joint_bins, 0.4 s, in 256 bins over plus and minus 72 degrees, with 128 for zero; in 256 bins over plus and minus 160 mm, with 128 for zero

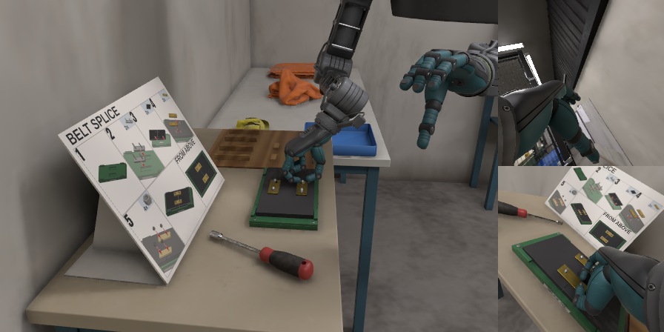R joints 9 15 -53 103 -21 -84 80, 433 -44 24, 6 6 -100, 91 -41 3, 5, tips 18 32 107, 20 58 107, 7 45 62, -10 43 56. L joints -10 45 -14 130 -44 -52 78, 538 325 299, 79 22 -57, -55 -15 -82, 96, tips 15 12 123, 21 -106 124, 4 -106 125, -13 -107 122. Torso joints 551. Base. Camera 1045 697 479, -49 -78 -39, -84 54 -2

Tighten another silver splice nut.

147 159 112 134 177 180 67 14 128 128 128 127 130 128 127 127 136 128 126 135 128 128 128 128 128 128 128 255 128 128 128 128 128 128 128 128 128 128 128 128 128 128 128 128
